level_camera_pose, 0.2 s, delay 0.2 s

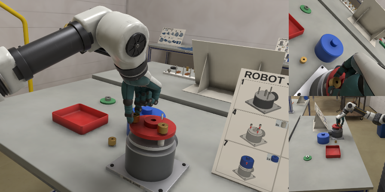R -7 236 522, 0 100 0, 39 0 92, 9, tips 17 30 124, 15 64 125, 7 44 64, -10 42 58, -21 41 52. Base. Camera 387, 3 33 94, 100 -8 0
R498559381500600500539500592009t500500500i500500500m500500500r500500500l500500500 B500500500

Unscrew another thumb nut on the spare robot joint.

R499559381501600500489500599000t498513497i502487496m500501499r499502498
